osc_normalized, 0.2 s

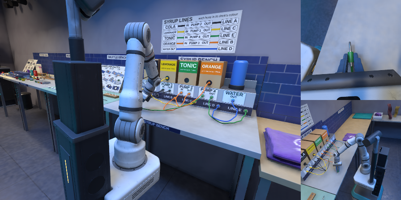R 348 255 26, -24 44 -86, 88 48 0, 14. Base. Camera -331 -458 348, 72 64 -27, 67 -74 4

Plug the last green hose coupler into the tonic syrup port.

[0.006, -0.002, 0.194, 0.001, 0.000, -0.007, 1.00, 0.000, 0.000, 0.000]
